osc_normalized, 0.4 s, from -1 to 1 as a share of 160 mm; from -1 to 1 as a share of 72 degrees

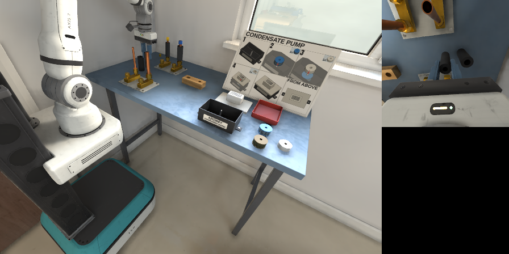R 506 65 898, 0 0 -100, 0 100 0, 25. Camera -177 -624 1222, 67 36 -64, 54 -84 9

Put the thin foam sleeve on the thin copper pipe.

[-0.045, 0.011, 0.349, 0.000, 0.000, 0.000, 0.59]
